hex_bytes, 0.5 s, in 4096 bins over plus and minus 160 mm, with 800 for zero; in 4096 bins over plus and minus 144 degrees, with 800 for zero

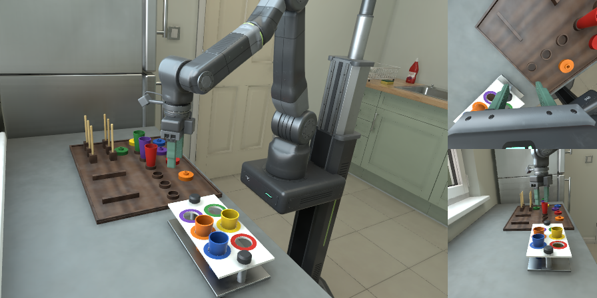R -94 374 800, 0 100 0, 15 0 99, 56. Base. Camera 523, 4 39 92, 100 -9 0

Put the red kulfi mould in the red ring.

B50CC27E78008008007D8800800800
